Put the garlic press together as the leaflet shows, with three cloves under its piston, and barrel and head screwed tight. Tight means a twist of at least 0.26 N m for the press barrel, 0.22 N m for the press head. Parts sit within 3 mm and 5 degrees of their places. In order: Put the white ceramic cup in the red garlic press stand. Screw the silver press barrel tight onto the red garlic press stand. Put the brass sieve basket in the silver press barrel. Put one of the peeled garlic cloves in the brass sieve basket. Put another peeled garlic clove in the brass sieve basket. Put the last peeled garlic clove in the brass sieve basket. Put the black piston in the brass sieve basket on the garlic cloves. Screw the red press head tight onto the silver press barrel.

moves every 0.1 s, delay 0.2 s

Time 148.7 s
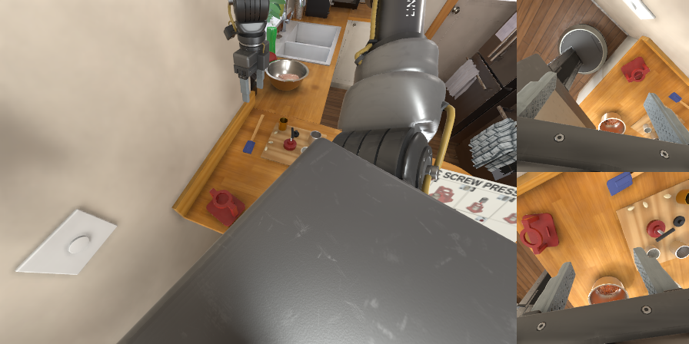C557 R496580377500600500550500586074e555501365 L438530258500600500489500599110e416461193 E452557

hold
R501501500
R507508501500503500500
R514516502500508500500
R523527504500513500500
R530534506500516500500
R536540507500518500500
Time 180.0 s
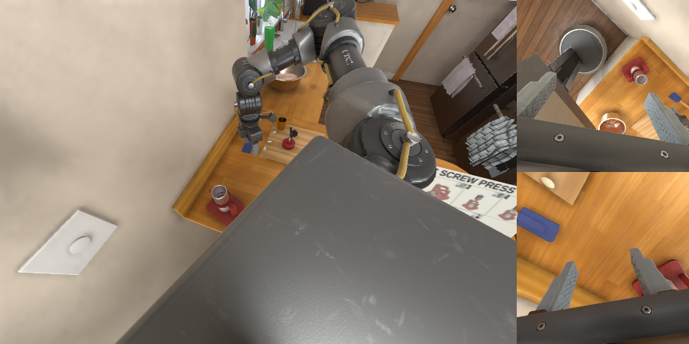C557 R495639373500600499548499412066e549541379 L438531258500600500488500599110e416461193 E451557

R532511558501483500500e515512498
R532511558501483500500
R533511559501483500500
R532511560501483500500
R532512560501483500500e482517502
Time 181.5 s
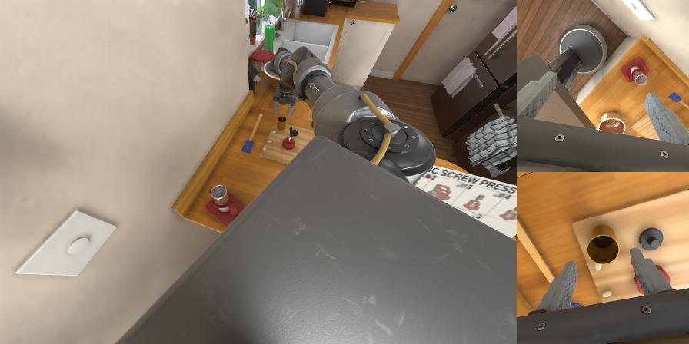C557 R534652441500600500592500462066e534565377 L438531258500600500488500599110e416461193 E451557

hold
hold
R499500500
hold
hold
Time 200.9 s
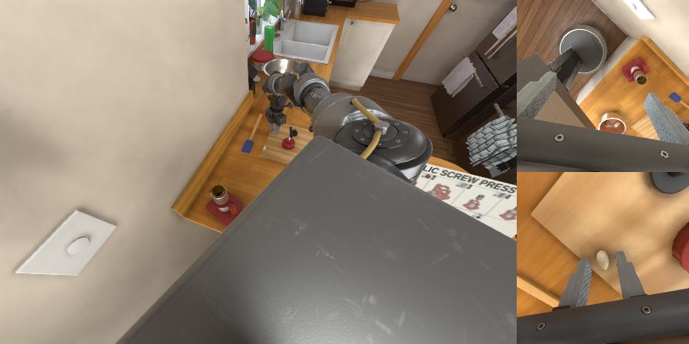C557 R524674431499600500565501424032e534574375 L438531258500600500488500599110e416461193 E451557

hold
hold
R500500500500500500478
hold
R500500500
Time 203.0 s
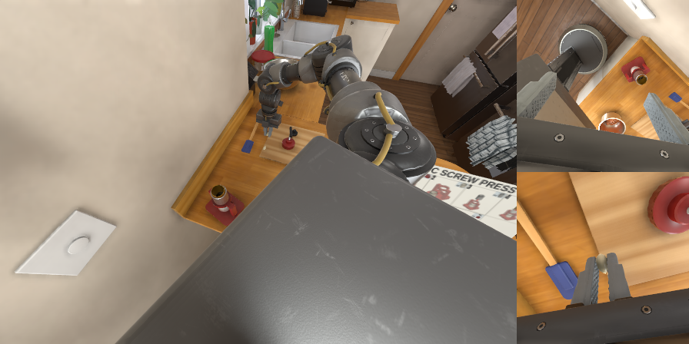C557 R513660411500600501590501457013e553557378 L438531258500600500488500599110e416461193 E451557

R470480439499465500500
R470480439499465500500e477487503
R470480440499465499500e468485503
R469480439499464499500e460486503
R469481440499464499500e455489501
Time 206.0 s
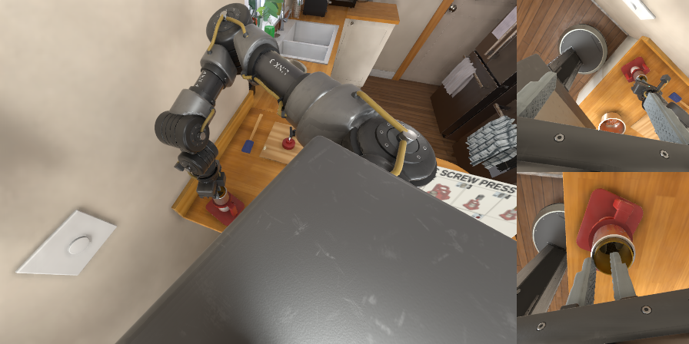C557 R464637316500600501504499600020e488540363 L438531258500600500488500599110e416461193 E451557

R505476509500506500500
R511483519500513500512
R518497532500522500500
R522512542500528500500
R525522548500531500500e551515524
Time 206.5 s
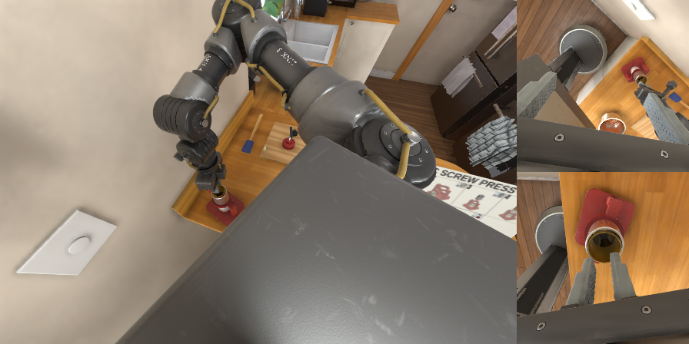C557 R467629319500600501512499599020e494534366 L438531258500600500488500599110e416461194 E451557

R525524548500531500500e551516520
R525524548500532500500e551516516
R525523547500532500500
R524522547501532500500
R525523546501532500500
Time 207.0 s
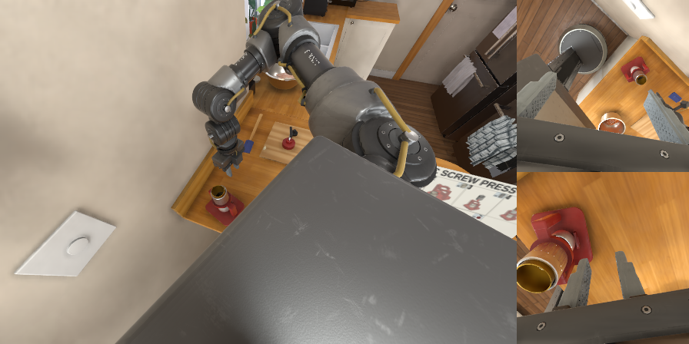C557 R477637339500600500556500583032e518541376 L438531258500600500488500599110e416461193 E451557

R524523547501532500500
R525524548500532500500
R524523548500532501500
R525523548501532501500e526511499
R524523547501532500500
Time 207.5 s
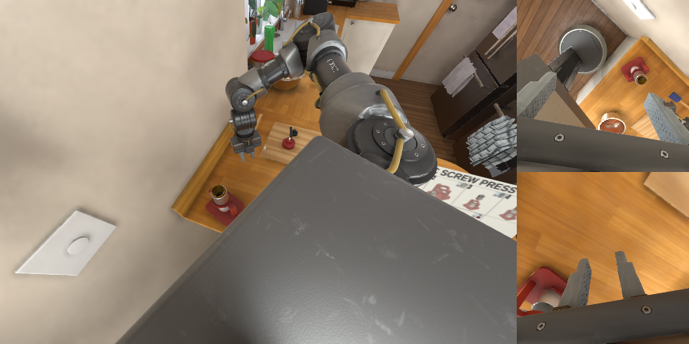C557 R490650366500600500594500535032e540549379 L438531258500600500488500599110e416461193 E451557

R524523547501531500500
R524523546501531500500
R522521543501529500500
R518517535501524500500
R513512525501517501500
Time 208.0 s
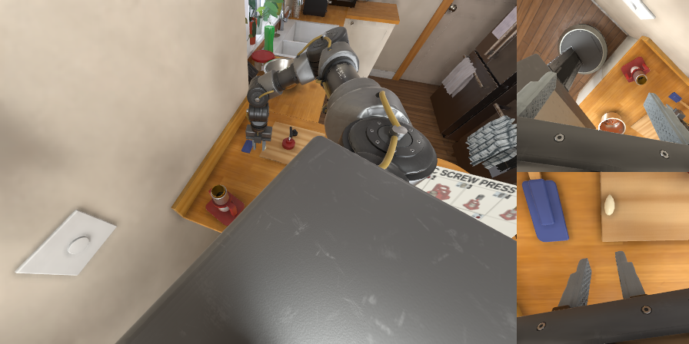C557 R502661388500600500599500485032e550555378 L438531258500600500488500599110e416461193 E451557

R506506513500509501500
R502502504500503500500
R499499500
hold
hold
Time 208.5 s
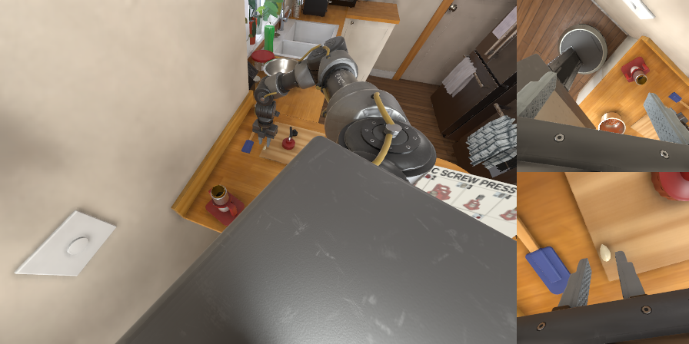C557 R509667401500600500590500455032e550559378 L438531258500600500488500599110e416461193 E451557

R501508499500498500500
R502516498500496500500
R502520498
R501518498
R500511499
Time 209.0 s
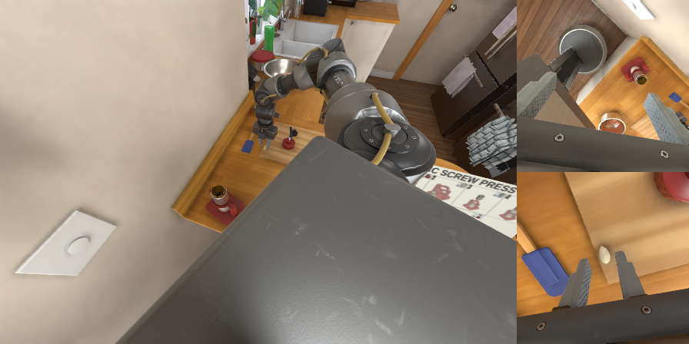C557 R509669401500600500590500457032e550561378 L438531258500600500488500599110e416461193 E451557

hold
R500500500
hold
hold
R500500500500499500478
Re497497501
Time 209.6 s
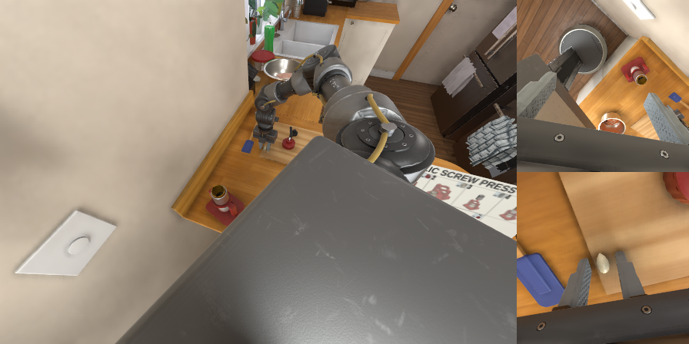C557 R509675400500600500591500459032e548564377 L438531258500600500488500599110e416461193 E451557

R500500500500500500500
hold
R500494499
R499484498500499500500
R495475491500494500500
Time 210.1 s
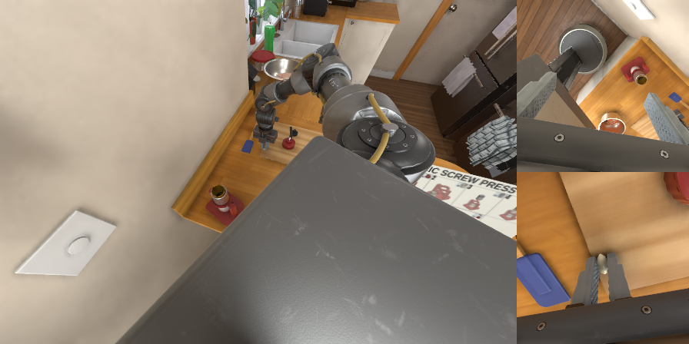C557 R509675400500600500591500459013e548563377 L438531258500600500488500599110e416461193 E451557

R488471478500485500500
R481471466500477500500
R477474458500471499500
R475477455499469499500
R475478453499468499500e482485502
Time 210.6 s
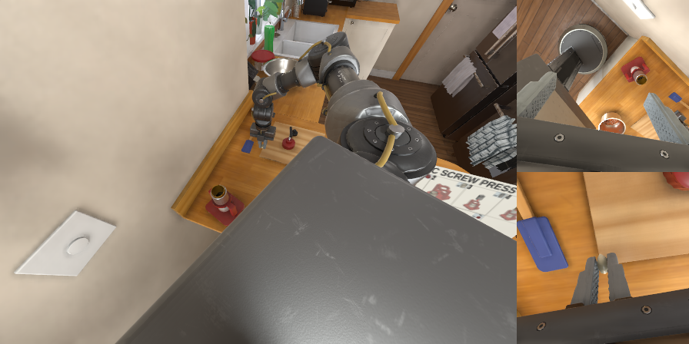C557 R506665394500600501596500472013e551556378 L438531258500600500488500599110e416461193 E451557

R475478454499469500500e478485502
R475478454499469500500
R475478454499469500500
R474477454500468500500
R475477454500468500500
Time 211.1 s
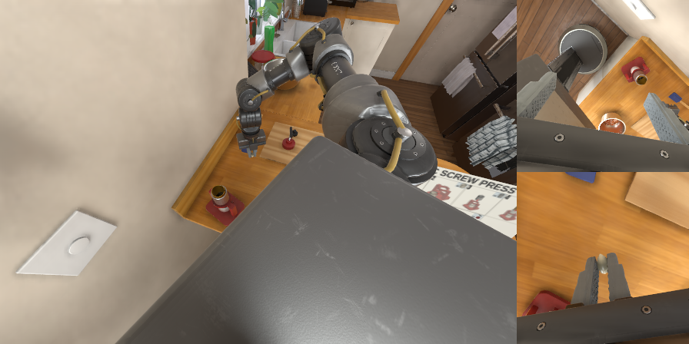C557 R493653370500600501595500530013e542550379 L438531258500600500488500599110e416461193 E451557

R475478453499468499500e456483495
R474478454499469499500
R474478454499469500500
R475478454499469500500
R475477453500469500500
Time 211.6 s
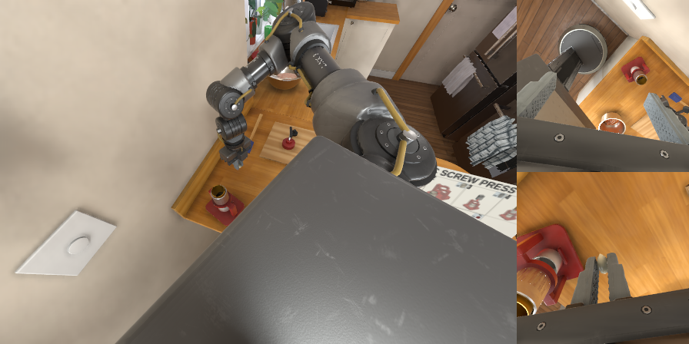C557 R481642349500600501569500573013e522542377 L438531258500600500488500599110e416461193 E451557

R477480456500470500500
R479487459499472500500e456488478
R483498469499478500500
R489509480500487500500
R495513490500494500500
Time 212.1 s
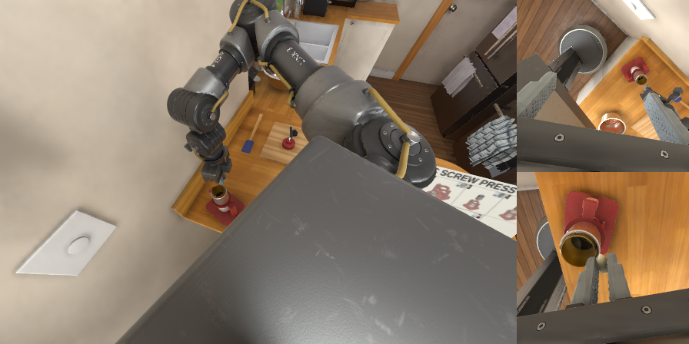C557 R468631324500600501517499599013e498535368 L438531258500600500488500599110e416461193 E451557

R499508497
R500503500
hold
hold
R500508500
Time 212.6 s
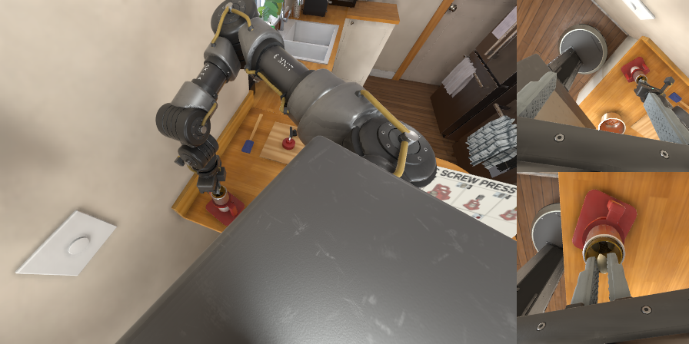C557 R465635318500600501504499600013e491538364 L438531258500600500488500599110e416461193 E451557

R500517501499500500500
R500523501
R500521501500500500504
R500514500
hold
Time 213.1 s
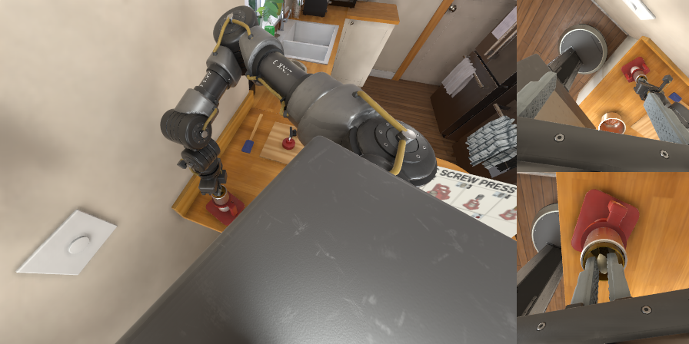C557 R465640319500600500504500600013e491543365 L438531258500600500488500599110e416461193 E451557

R500500499500500500500
hold
hold
hold
hold
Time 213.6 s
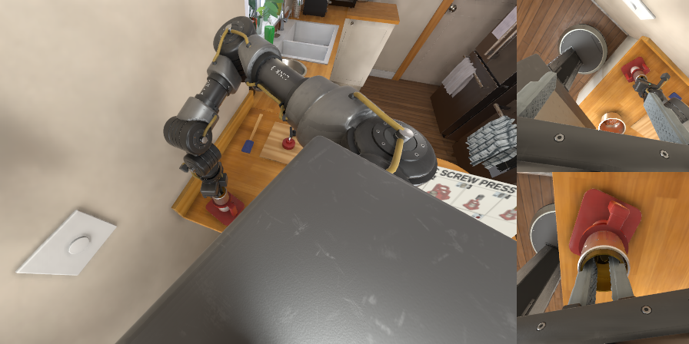C557 R465644319500600500504500600017e491546365 L438531258500600500488500599110e416461193 E451557

hold
hold
R500489500
R500476500
R501460502
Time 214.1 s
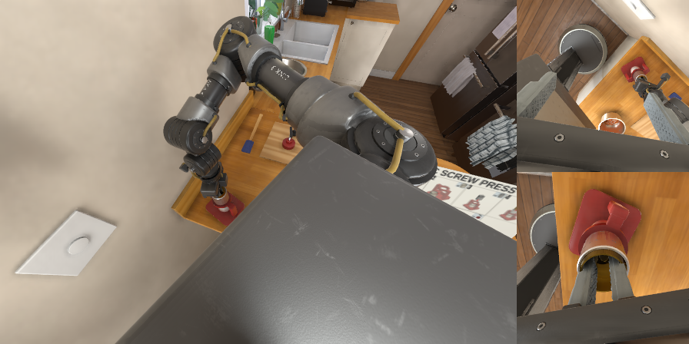C557 R465644319500600500504500600017e491546365 L438531258500600500488500599110e416461193 E451557

R505452506500502500500e515457503
R519460523500509500500e537464513
R533478541500516499517e558481523
R543494553500520499500e573497528
R545504556500520500500e575506523
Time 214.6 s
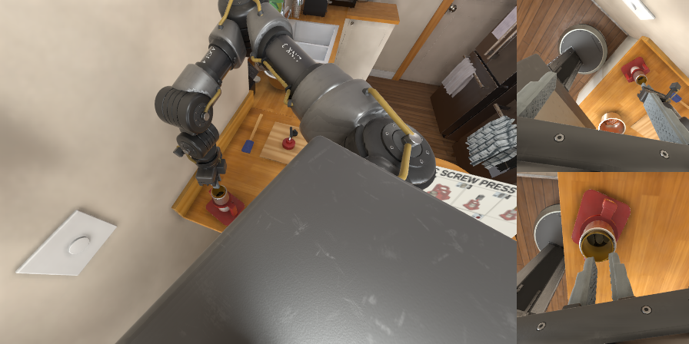C557 R467626323500600500509500600017e498531368 L438531258500600500488500599110e416461193 E451557

R545508556500520500500e578510518
R544508555500521500500e576511510
R543507553500521499500
R543507553501521499500
R543507553501521500500
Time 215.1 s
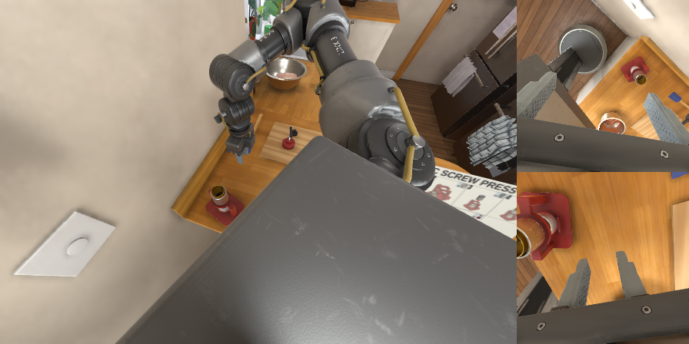C557 R487626347500600499539501592034e536533377 L438531258500600500488500599110e416461192 E451557

R544508554501521500500
R544509555501520500500e546510490
R544508556501520499500e537508490
R542507555501521499500e530507491
R543508554501521499500e522508492
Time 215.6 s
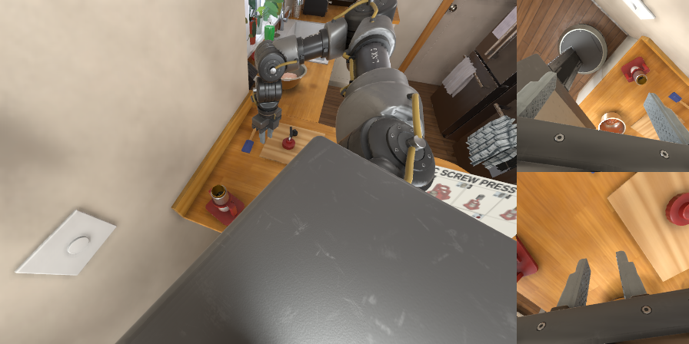C557 R509630374500600499570501572034e567539375 L438531258500600500488500599110e416461193 E451557

R542508555501521500500
R542509555501520500500
R542514555501520500500
R540520552501519499500
R535529547501517499500
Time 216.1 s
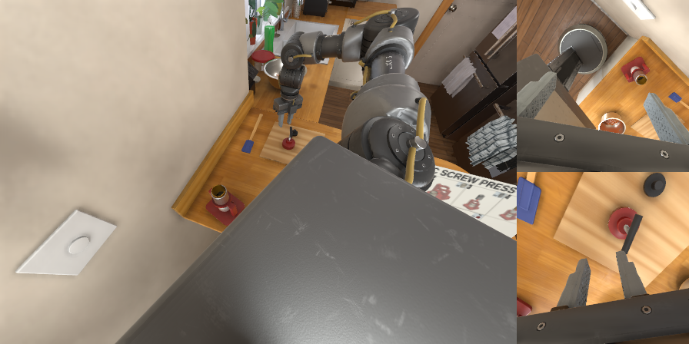C557 R533635404500600499592501539034e578543371 L438531258500600500488500599110e416461193 E451557

R527535539501515499500e476523510
R519543528501511500500e475530508 Le500500500
R512546518501507500500
R506541510
R500532504
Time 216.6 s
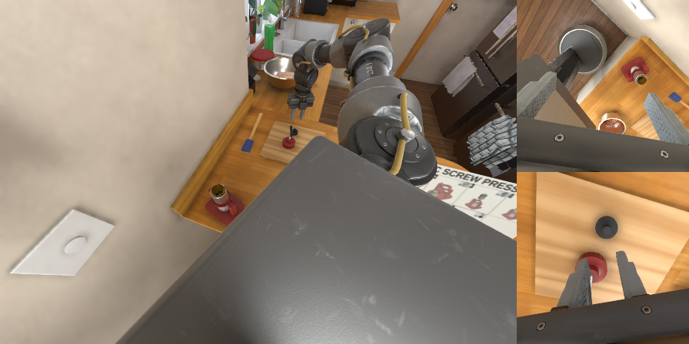C557 R550649425500600499599500512034e569551374 L438529258500600500488500599110e417461193 E451557

R497516501
R498506499501500500500
hold
hold
hold
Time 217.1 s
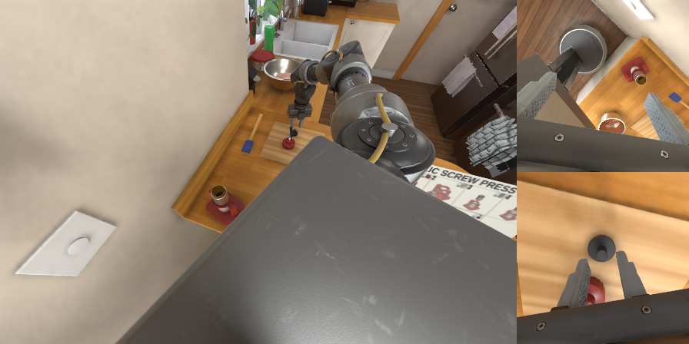C557 R552663428500600499600500509034e562561375 L438531258500600500488500599110e416461193 E451557

hold
hold
R498500501
hold
hold
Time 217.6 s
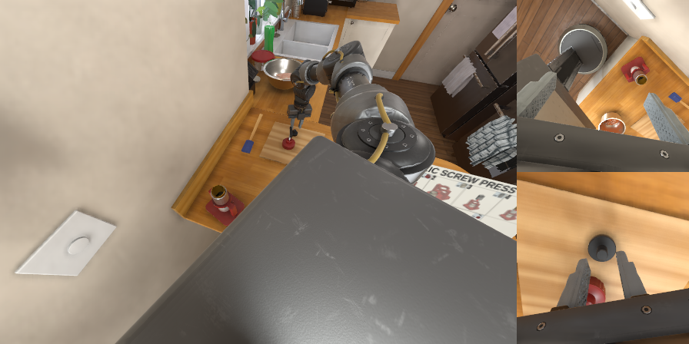C557 R552663428500600500600500509034e562561375 L438531258500600500488500599110e416461193 E451557

hold
R500507499
R501515499501500500500
R501519499
R501517500
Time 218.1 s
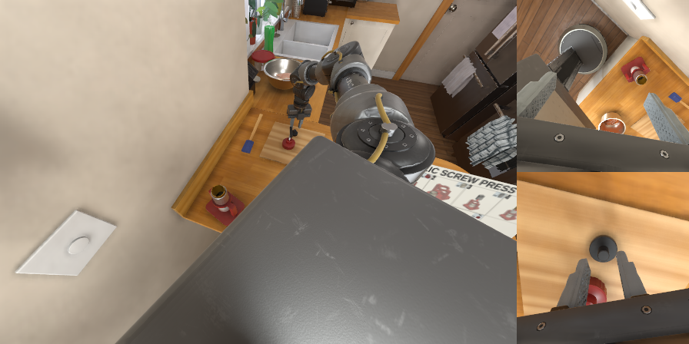C557 R551664428500600500600500509034e561562376 L438531258500600500488500599110e416461193 E451557

R500511500
hold
hold
R500499499
hold
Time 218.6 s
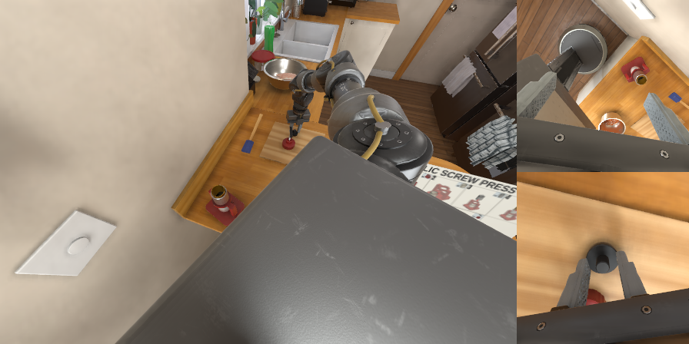C557 R552671428500600500600500509034e559567375 L438531258500600500488500599110e416461193 E451557

R500500500500500500476
R500500500
hold
hold
hold
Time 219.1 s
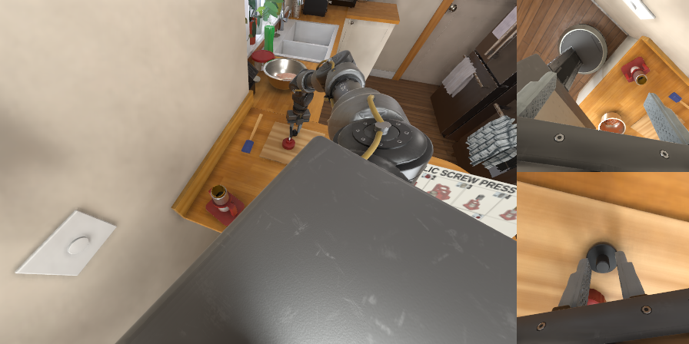C557 R552671428500600500600500509031e559567375 L438531258500600500488500599110e416461193 E451557

hold
R500494500
R500484500
R500469500500500500490
R500455499
R498443497
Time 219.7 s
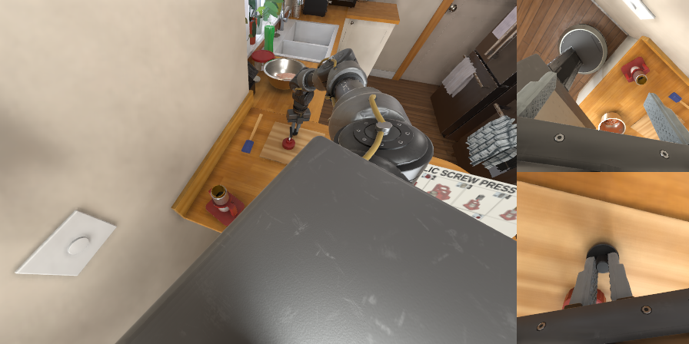C557 R552668428500600501600500509015e561564375 L438531258500600500488500599110e416461193 E451557

R495438492
R485444481499501500500
R472460465499502500500
R463476453
R459486448499502500500e511492494
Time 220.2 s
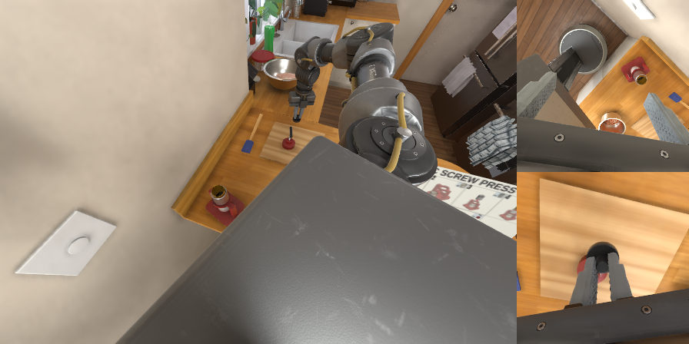C557 R549642425500600501600500509015e573549373 L438531258500600500488500599110e416461193 E451557

R457491446499502500500
R456493445499503500500
R456494445
R457494446499502500500
R457494445499502500500
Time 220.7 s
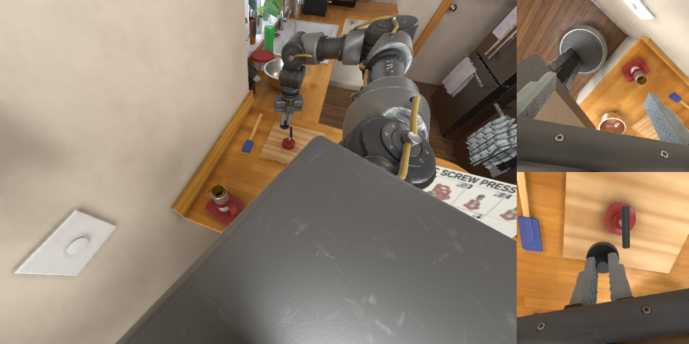C557 R529634400500600501600500505015e578545371 L438530258500600500488500599110e416461193 E451557

R456494445499503500500e465487512
R456495444e454485512
R455494445499502500500e449484512
R456494444499502500500e441483509
R456493445499503500500e433482505
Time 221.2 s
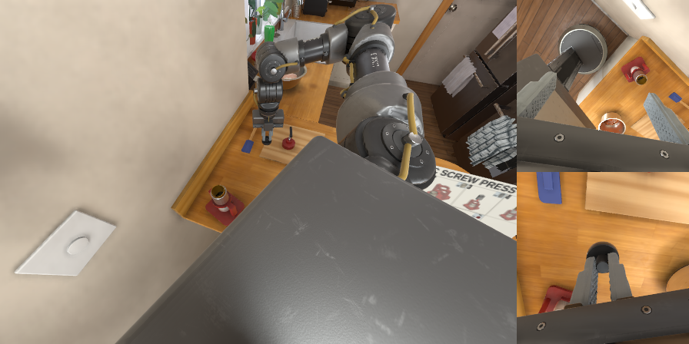C557 R507631373500600501600500501015e563541376 L438531258500600500488500599110e416461193 E451557

R457494445499503500500e429485500
R456494444e427489496
R457494444499502500500e423492488
R457494444499502500500e424492483
R459496447499502500500e428494477
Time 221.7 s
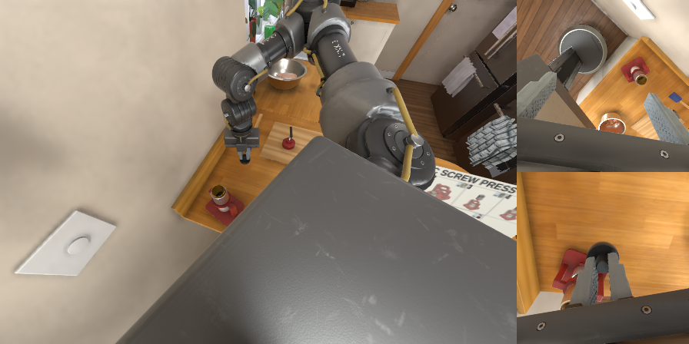C557 R486627346500600501600500497015e530534377 L438531258500600500488500599110e416461193 E451557

R463499452500502500500
R471506463500502500500
R482513478
R493514491
R499509498
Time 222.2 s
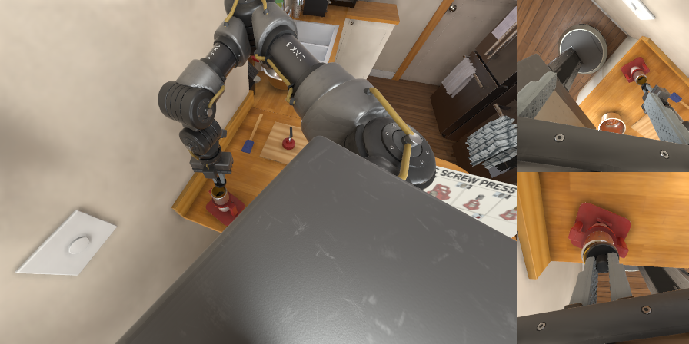C557 R467627322501600501600499493015e496532367 L438531258500600500488500599110e416461193 E451557

hold
hold
hold
hold
hold
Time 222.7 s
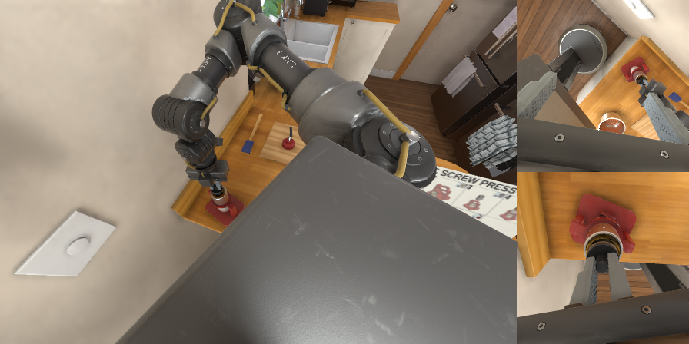C557 R464631319500600500600500493015e492536365 L438531258500600500488500599110e416461193 E451557

hold
R501499500
hold
hold
R500500499
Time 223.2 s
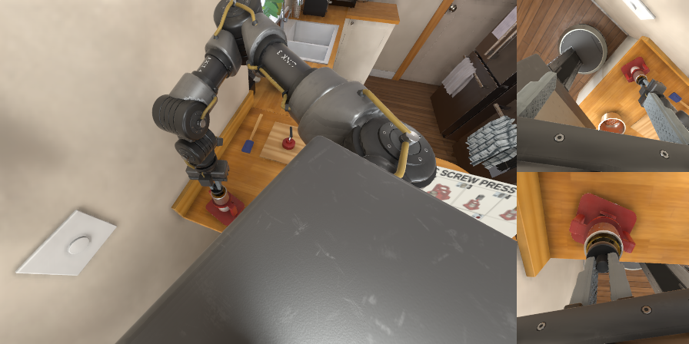C557 R465631319500600500600500493015e493536365 L438531258500600500488500599110e416461193 E451557

hold
R500501500
R501506501
R501512501
R500518500
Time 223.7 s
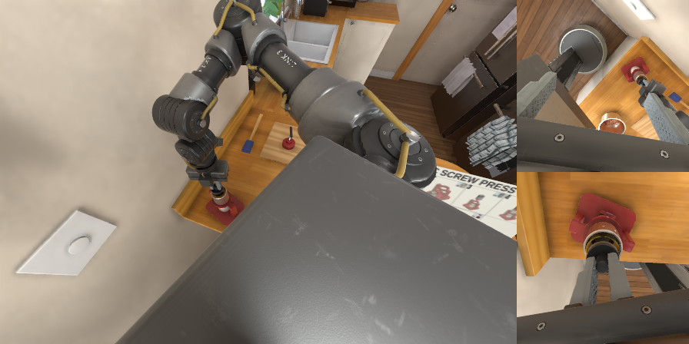C557 R465630319500600500600500493015e493536365 L438531258500600500488500599110e416461193 E451557

R500520499
R500520499
R500517500500500501500
R500514500
R500512500
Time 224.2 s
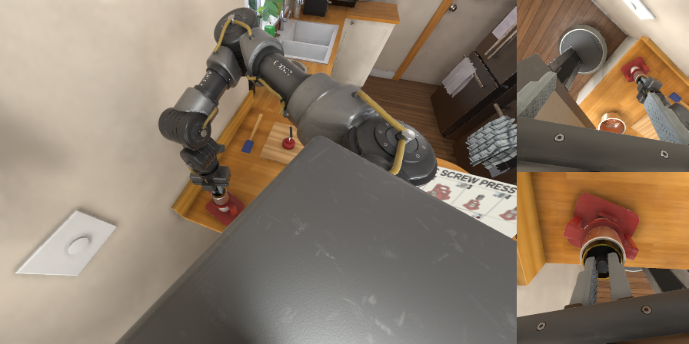C557 R465639319500600500600500493015e491543365 L438531258500600500488500599110e416461193 E451557

R501507500
R500503500
hold
hold
hold
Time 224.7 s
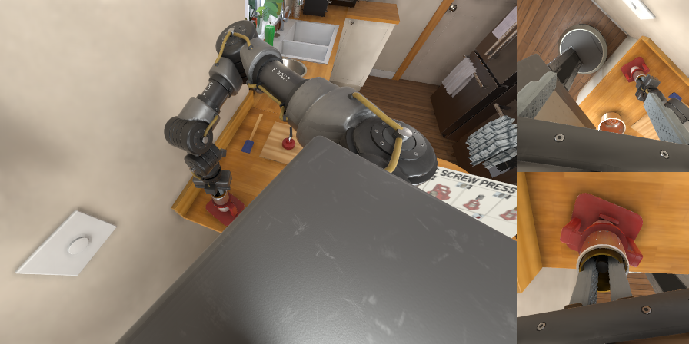C557 R465644319500600500600501493015e492548365 L438531258500600500488500599110e416461193 E451557

R500499500500500500514
R500499500500500500503
R500494500
R500484500e500483500
R501469501
R504454504
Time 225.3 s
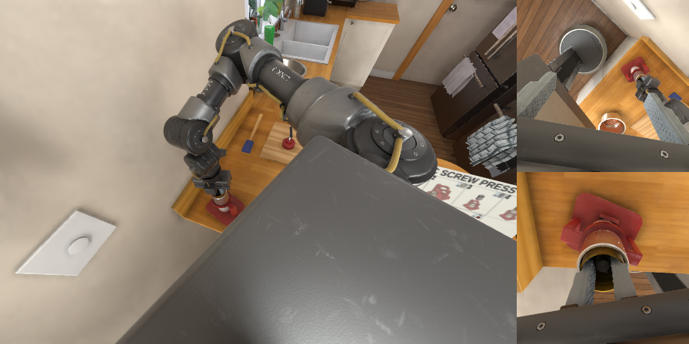C557 R465643319500600500600500493018e492547365 L438531258500600500488500599110e416461193 E451557

R514457515
R529474534
R542496547499500499538
R548508554e578507526
R548513554e578510519
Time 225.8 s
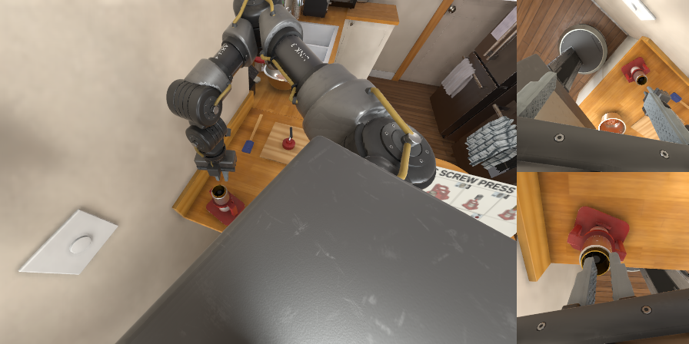C557 R472627328499600501600501493018e503533371 L438531258500600500488500599110e416462194 E451557

R546514553e577512512
R546513552e575513505
R545514551e573513500
R545513551e565514494
R546514551e561511491
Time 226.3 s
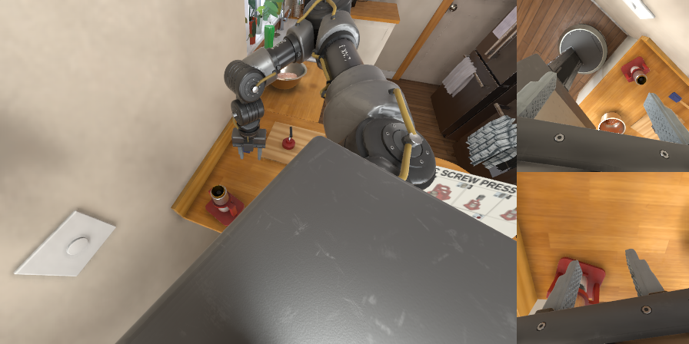C557 R493632352500600499600500493056e541538378 L438531258500600500488500599110e416461193 E451557

R547514553
R546514553
R545515552
R545514552
R543513550
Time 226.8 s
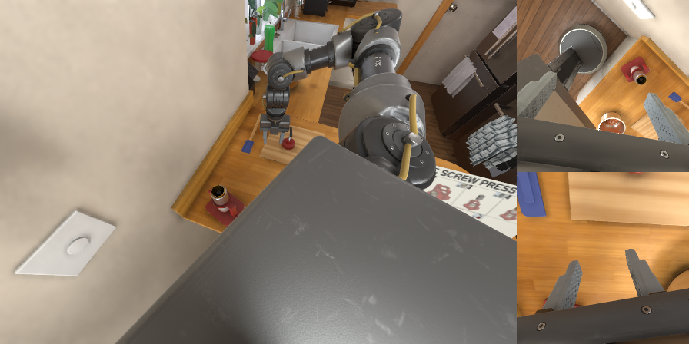C557 R519640381500600499600500493056e571544373 L438531258500600500488500599110e416461193 E451557

R539512547
R533510540
R524507530
R514504518
R505501508
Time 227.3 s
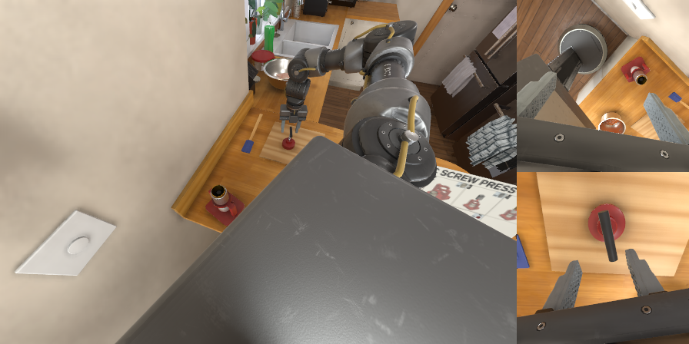C557 R539646403500600499600500493056e580548370 L438531258500600500488500599110e416461193 E451557

hold
hold
hold
R499507500
R499516500
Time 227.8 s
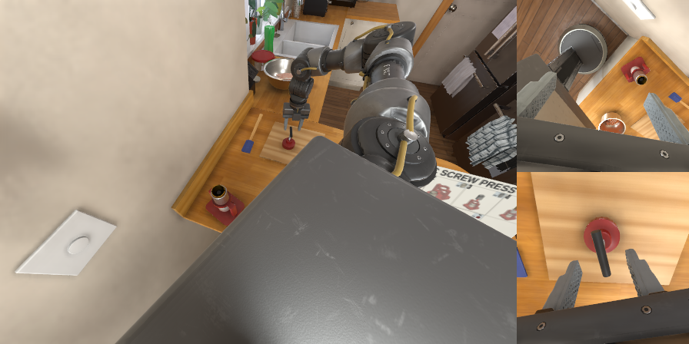C557 R542647407500600500600500493056e581549370 L438531258500600500488500599110e416461193 E451557

R499526500
R498531500
R499535500
R499534500
R500527500
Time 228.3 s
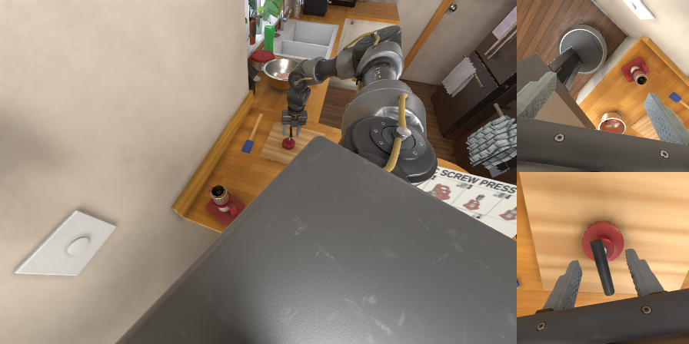C557 R541656407500600500600500493056e577552371 L438531258500600500488500599110e416461193 E451557

R499519500
R500510500
hold
hold
hold
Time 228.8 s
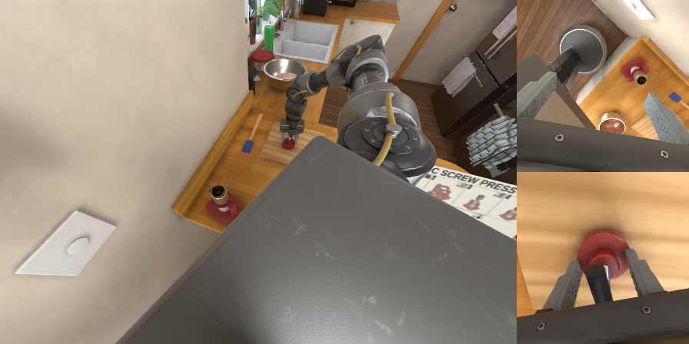C557 R541668407500600500600500493056e572557373 L438531258500600500488500599110e416461193 E451557

R500500500500500500469
hold
hold
hold
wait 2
R500494499
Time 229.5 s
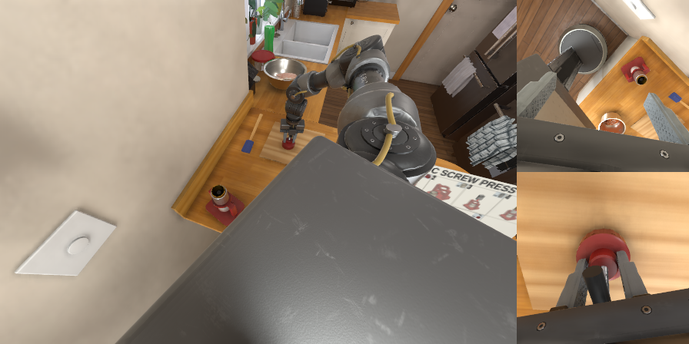C557 R541668407500600500600500493034e572557373 L438531258500600500488500599110e416461193 E451557

R499484498
R491474490500497500500
R480470477500493500500
R469470463500488500500
R461473455499486500500
